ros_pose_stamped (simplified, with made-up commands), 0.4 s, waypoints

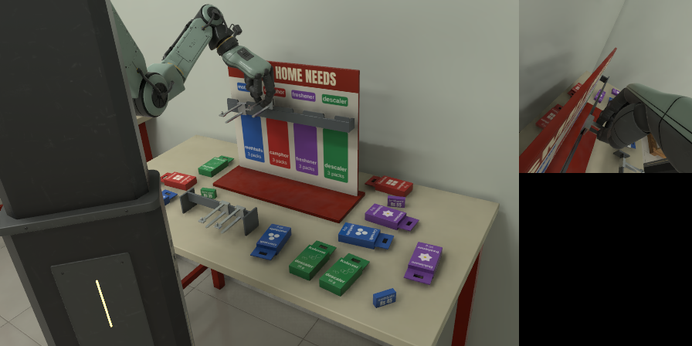R 430 -412 1061, 7 -11 -99, -75 -66 2, 3, tips 19 43 149, 31 64 151, 8 66 150, -13 52 68. Base. Camera -857 -204 1522, 87 -12 -47, -18 -98 -9
pose: {position: {x: 0.4302, y: -0.4116, z: 1.0612}, orientation: {x: 0.911, y: -0.408, z: 0.052, w: 0.036}}
gripper: {position: 0.0031}
thumb: {thumb_x: 0.0187, thumb_y: 0.0429, thumb_z: 0.1490}
index: {index_x: 0.0308, index_y: 0.0645, index_z: 0.1507}
middle: {middle_x: 0.0079, middle_y: 0.0658, middle_z: 0.1498}
ring: {ring_x: -0.0133, ring_y: 0.0518, ring_z: 0.0679}
base: {forward: 0.0000, left: 0.0000, turn_left: 0.000}

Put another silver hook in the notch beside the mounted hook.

pose: {position: {x: 0.4298, y: -0.4112, z: 1.0508}, orientation: {x: 0.911, y: -0.408, z: 0.053, w: 0.036}}
gripper: {position: 0.0000}
thumb: {thumb_x: 0.0193, thumb_y: 0.0552, thumb_z: 0.1457}
index: {index_x: 0.0293, index_y: 0.0578, index_z: 0.1483}
middle: {middle_x: 0.0075, middle_y: 0.0605, middle_z: 0.1473}
base: {forward: 0.0000, left: 0.0000, turn_left: -0.001}
